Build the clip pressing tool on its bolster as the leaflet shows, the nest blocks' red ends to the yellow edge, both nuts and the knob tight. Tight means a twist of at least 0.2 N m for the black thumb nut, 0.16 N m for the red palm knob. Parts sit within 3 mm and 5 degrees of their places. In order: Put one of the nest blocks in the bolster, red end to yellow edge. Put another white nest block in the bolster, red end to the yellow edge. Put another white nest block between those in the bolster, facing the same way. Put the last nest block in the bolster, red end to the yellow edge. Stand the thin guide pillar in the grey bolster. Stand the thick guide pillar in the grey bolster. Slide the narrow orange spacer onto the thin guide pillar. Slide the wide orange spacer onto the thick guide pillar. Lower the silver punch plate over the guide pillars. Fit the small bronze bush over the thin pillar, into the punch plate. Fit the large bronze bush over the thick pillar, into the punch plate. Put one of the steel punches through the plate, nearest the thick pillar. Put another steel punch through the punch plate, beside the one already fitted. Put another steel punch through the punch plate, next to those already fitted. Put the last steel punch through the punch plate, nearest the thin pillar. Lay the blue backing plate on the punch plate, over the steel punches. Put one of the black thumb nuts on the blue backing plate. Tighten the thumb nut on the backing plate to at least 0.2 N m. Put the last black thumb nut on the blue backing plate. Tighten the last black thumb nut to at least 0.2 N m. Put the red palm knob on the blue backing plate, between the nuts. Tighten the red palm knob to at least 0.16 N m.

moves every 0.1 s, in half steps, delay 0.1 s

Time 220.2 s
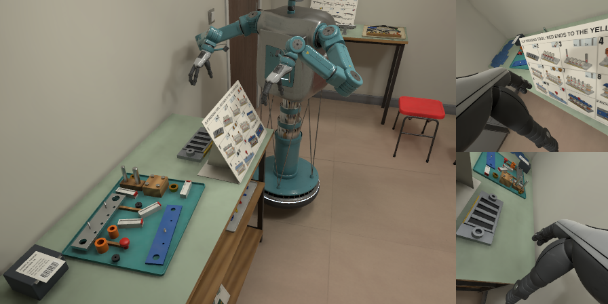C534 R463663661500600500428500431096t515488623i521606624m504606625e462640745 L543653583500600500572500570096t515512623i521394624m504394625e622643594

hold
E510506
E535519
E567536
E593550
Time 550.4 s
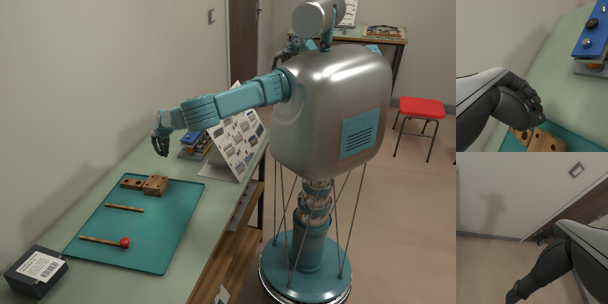C534 R562659669499600500450499586096t515488623i521606624m504606625e623663635 L431685538500600500563500422018t515471624i523440625m506437625e478605461

L549472610502538499500e457526543
L550486612500540500500e451530552
L550498612500540500500
L554502616502540499500
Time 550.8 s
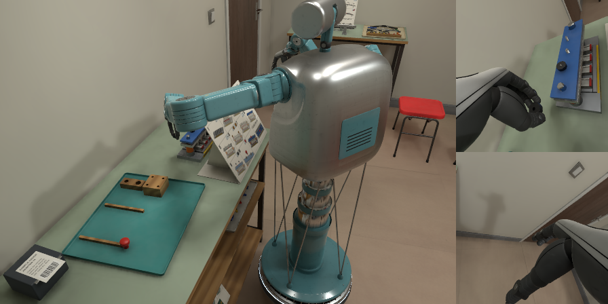C534 R562659669499600500450499586096t515488623i521606624m504606625e623663635 L442680562500600500538500407017t515471624i523440625m506437625e470610470

L556500620502538499500
L554502616500538500500
L552506613500540500500
L549506613502540499500
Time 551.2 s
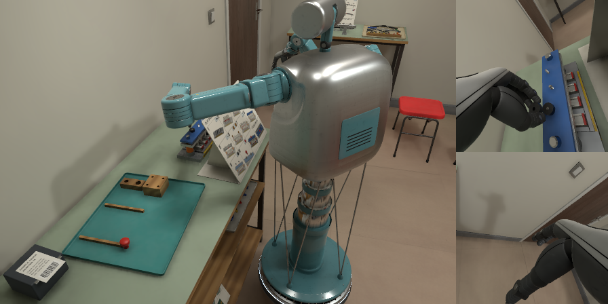C534 R562659669499600500450499586096t515488623i521606624m504606625e623663635 L454681587501600499510499400017t515471624i523440625m506437625e459617489

L545506608503536500500
L537504586503528500500e490516589
L527502562502520499500
L513500532500510500500
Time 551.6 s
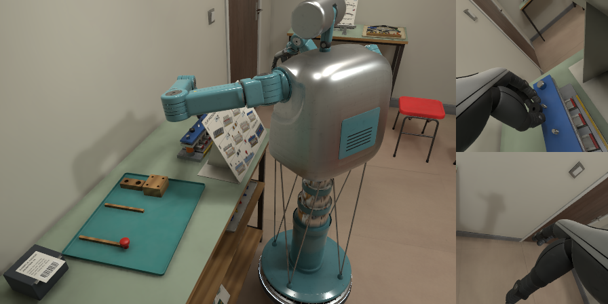C534 R562659669499600500450499586096t515488623i521606624m504606625e623663635 L463682607501600500485500401017t515471624i523440625m506437625e454623511

L504502509501504502500
L500500500
hold
Lt500484495i499507498
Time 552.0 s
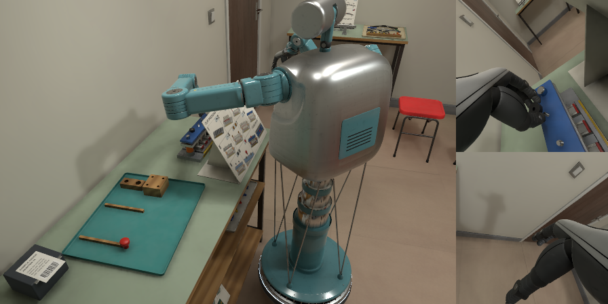C534 R562659669499600500450499586096t515488623i521606624m504606625e623663634 L464682610500600500482500402017t515471624i523440625m506437625e454624515

hold
L499506498500500497500
L500516497
L502522496502500499500
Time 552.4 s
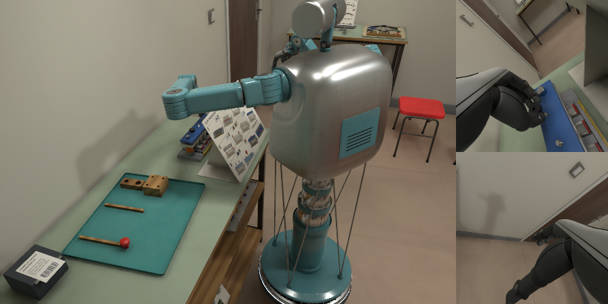C534 R562659669499600500450499586096t515488623i521606624m504606625e623663634 L464683610502600501482501402017t515471624i524440625m506437625e454624515

L502522496502500499500
L500520497
L500522500
L500520500m500509496
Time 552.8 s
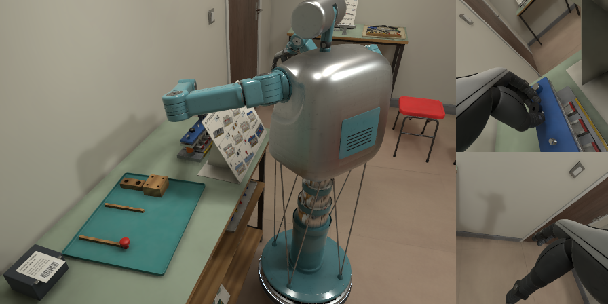C534 R562659669499600500450499586096t515488623i521606624m504606625e623663634 L464687609502600501482502402017t515471624i524440625m506437625e454626515

hold
hold
L498502501500508503500
L496504501496520505500
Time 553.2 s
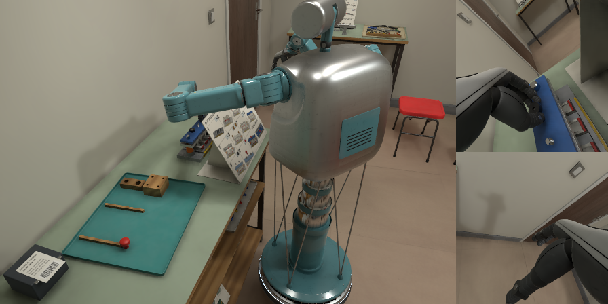C534 R562659669499600500450499586096t515488623i521606624m504606625e623663634 L464689610502600501481502402017t515470624i524439625m506437625e455627515

L496504501496542505500
L496504501498566501500
L496504501500582500500
L497504500500592500500
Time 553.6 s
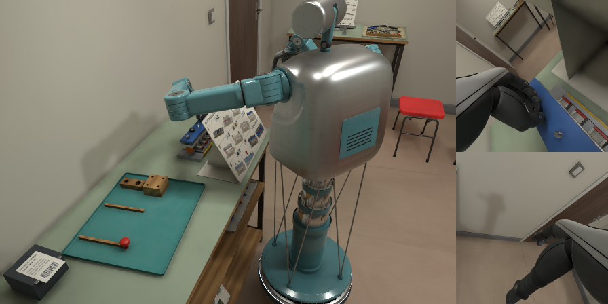C534 R562659669499600500450499586096t515488623i521606624m504606625e623663634 L464689610500600500447500415017t516471624i524439625m506437625e455628520

L497504500500598500500
L498504501500600500500e522506600
L498504501500602500500
L498504501500602500500
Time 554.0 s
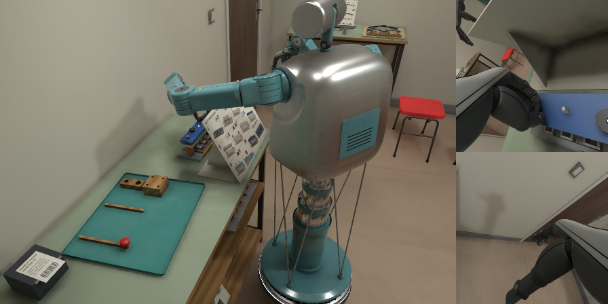C534 R562659669499600500450499586096t515488623i521606624m504606625e623663635 L464689609500600500405500470017t516471624i524439625m506437625e458631536

L500504503500600503500
L500504503500600503500
L500504503498578501500
L500504503498540501500
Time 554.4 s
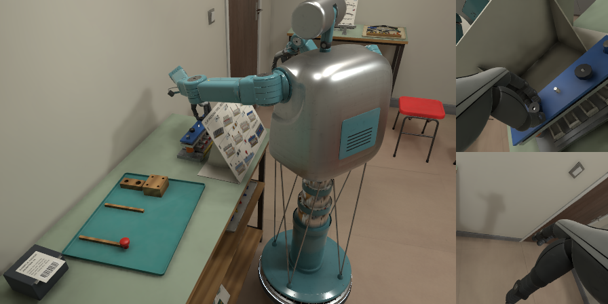C534 R562659669499600500450499586096t515488623i521606624m504606625e623663635 L463689609500600501409500540017t516471624i524439625m506438625e467630558

hold
hold
hold
L501504504500496500500t499492498i499504499m500504498
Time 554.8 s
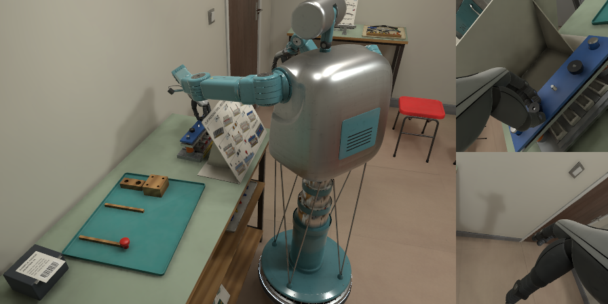C534 R562659669499600500450499586096t515488623i521606624m504606625e623663635 L463689609500600500413500549017t516471624i524439625m506438625e471630562

L500504503500486500500t499500500i500501500m500501500
L500504503500452500500t500501500i500499500m500499500e475500461
L500504503501414502500t500502500i500498500m500499500
L498502501500396500500t500502500i500498500m500498500
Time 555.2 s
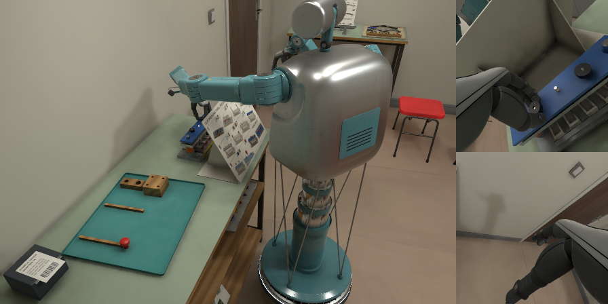C534 R562659669499600500450499586096t515488623i521606624m504606625e623663635 L463690609499600500404499527021t516472624i524437626m506436625e468630559

L500500500502392499500t500503500i499498500m500497500e450506386
L500500500502392499500i500496500m500497500
L500498500502392499500i500495500
L500498500502396499500
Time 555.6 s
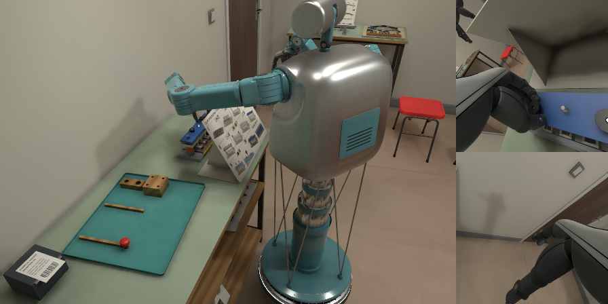C534 R562659669499600500450500586096t515488623i521606624m504606625e623663634 L463690609499600499418498443027t516475624i524433626m506432625e457631531

L500500500502400499500e485478417
L502500499502408499500m500499500
L502500499502416499500
L503500500504428499500
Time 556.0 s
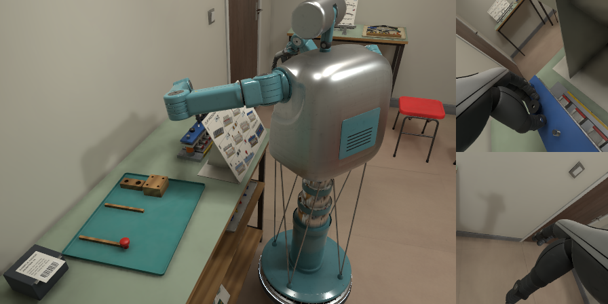C534 R562659669499600500450500586096t515488623i521606624m504606625e623663635 L463690609499600498465498406029t516475624i524431626m506432625e455627520

L501498502504456499500t499500500
L501498502502484499500
hold
hold
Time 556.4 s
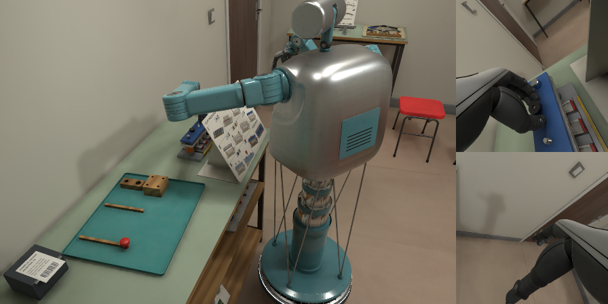C534 R562659669499600500450499586096t515488623i521606624m504606625e623663635 L464690610500600500492500400029t515475624i524431626m506431625e454626516

L501500502500504500500t500497500i500504499m500502500
L500500503500508500500t500495500i500506499m500504500
L500500503500510500500m500504500
L498500501500516500500t500499500i500499500m501500500
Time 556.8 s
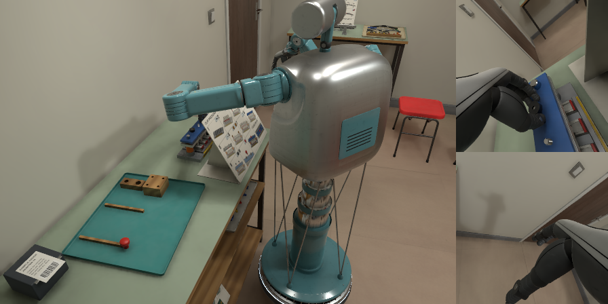C534 R562659669499600500450499586096t515488623i521606624m504606625e623663635 L464690610500600500488500401023t515473624i524435625m506434625e454626516

L500500500500540500500t501491498i499502500m500503499
L498500501500564500500t501482494i499507498m500507497
L498500501500578500500t502474490i498512496m499511495
L498500501500592500500t501473489i498513495m499511495
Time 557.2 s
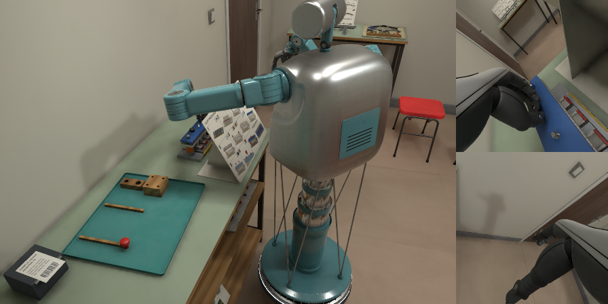C534 R562659669499600500450499586096t515488623i521606624m504606625e623663635 L464690610500600500455499411018t517469624i524437625m506436624e455627519

L500498503500602500500t501473489i498514495m499513495
L500498503500604500500t500474490i498513496
L502498503500604500500t500475490i498512496m500512495
L502498503500604500500t499477492i498511497m500511496
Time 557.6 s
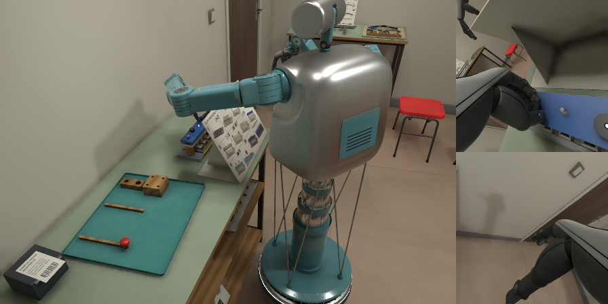C534 R562659669499600500450499586096t515488623i521606624m504606625e623663635 L463690609500600500407500464016t518468624i524438624m505437624e457631534

L502498503500606500500t498480493i498509497m500509496
L502498503498606501500t498482494i499507498m500508497e558482611
L504498502498588501500t497485495i499506498m501507497
L504498502498550501500t497487496m501506498
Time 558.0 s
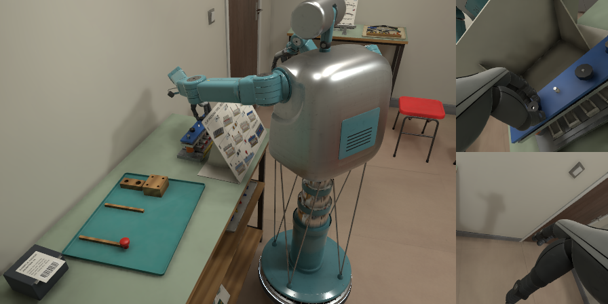C534 R562659669499600500450499586096t515488623i521606624m504606625e623663635 L463690610501600501407500537017t517469624i524438625m505436624e467630557

Lt497488496i499505498m500505498
Li499505499
Lt498487496m500506498
L501498502498498501500t499492498i499503499m500504499
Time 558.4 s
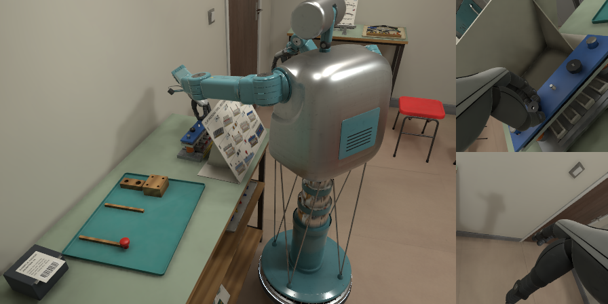C534 R562659669499600500450499586096t515488623i521606624m504606625e623663635 L463690610501600501413500550018t516469624i524438625m506436625e471629563

L501498502498494501500t500499500i500501500m500501500
L501500502500478500500t500501500i500499500m500499500
L500500500500440500500t500501500i500499500m500499500
L500500500500408500500t500501500i500498500m500498500
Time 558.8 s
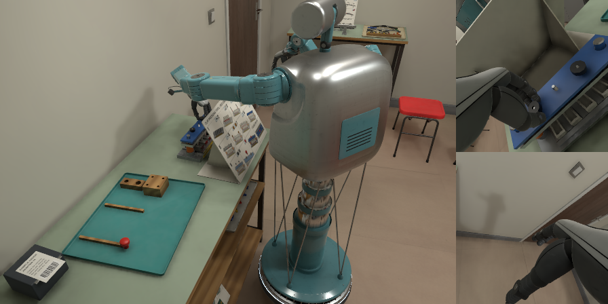C534 R562659669499600500450499586096t515488623i521606624m504606625e623663635 L464690610500600500408500538021t517472624i524436625m506435625e470629562

L499502498500394500500t500502500i500498500m500497500e444508390
L499500498500392500500i500498500
L499500498500392500500i500498499m500499500
L500500500502394499500i500499500
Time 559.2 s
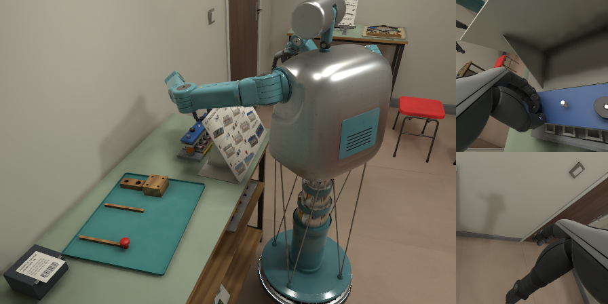C534 R562659669499600500449500586096t515488623i521606624m504606625e623663635 L464690610499600499407499463025t516473624i524434625m506432625e459631541

L500500497502398499500t500501500e481482405
L500498497502402499500
L500498500502412499500t499501500i500499500m500499500
L500502500502420499500t499501500
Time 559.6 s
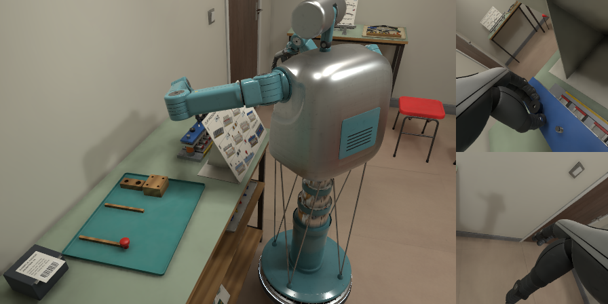C534 R562659669499600500450500586096t515488623i521606624m504606625e623663634 L464690610499600499456499410027t516474624i524433625m506432625e455628522

L500500500502436499500
L500498500502464499500
L500500500
Li500499500
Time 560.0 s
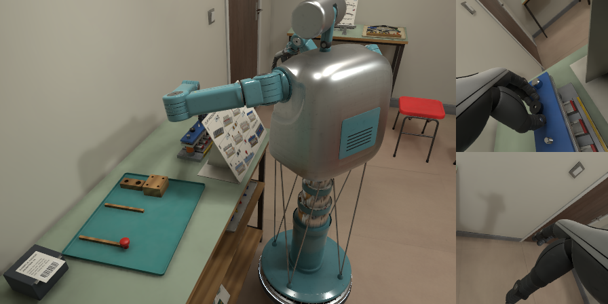C534 R562659669499600500450500586096t515488623i521606624m504606625e623663634 L464689610500600500492500400028t515475624i524432625m506431625e455626516

hold
L500500500500502500500t500496500i500504500m500504500
L503500500500506500500m500505500
L504500502500508500500t500496500i500505500m500505500
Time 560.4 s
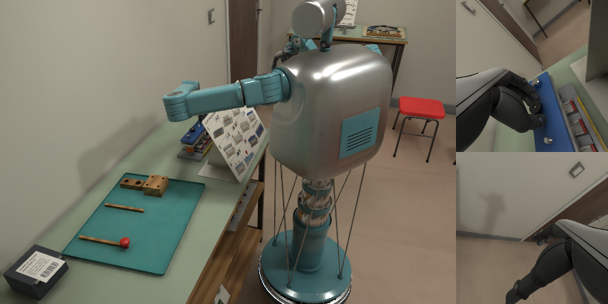C534 R562659669499600500450499586096t515488623i521606624m504606625e623663634 L464690610500600500491500400025t515473624i524433625m506433625e455626516

L501500502501512502500t500493498i499503499m500503499
L500500500500524500500t502479493i498509497m500508496
L499500498500546500500t503468487i498514495m499513494
L498500501500566500500t503471488
